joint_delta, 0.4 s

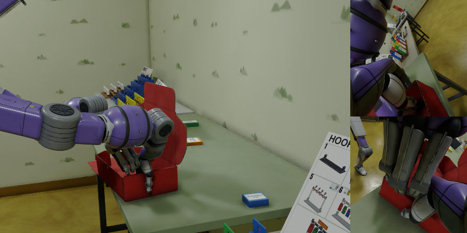R joints 99 21 -74 47 -84 80 96, 597 -124 826, 7 -19 -98, -26 94 -20, 3, tips 18 34 124, 21 52 124, 4 51 123, -13 49 121. L joints 76 9 -52 93 44 -67 -25, 536 -119 894, 34 -4 -94, -19 98 -11, 25, tips 15 -26 125, 20 -65 124, 4 -67 125, -12 -68 122. Torso joints 407. Base. Camera 344 -1296 1305, 28 94 -21, 96 -29 -3

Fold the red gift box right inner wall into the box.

R492491497469498498480497t502534484i498482491m500493496r501496498 L498495489475499499491503t500500500i504493504m500500500r500500500 T499 B500500500
